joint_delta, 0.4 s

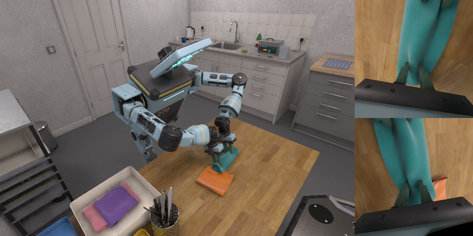R joints 108 5 -112 95 57 -70 8, 479 34 782, 36 2 -93, 93 6 36, 26. L joints 118 34 -126 115 52 -60 10, 475 171 778, 35 2 -94, -94 -6 -35, 27. Torso joints 415. Base. Camera 917 -710 1651, -61 58 -54, 71 70 -4

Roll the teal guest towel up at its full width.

R500501502492503504491493 L498500500498487498506493 B500500500
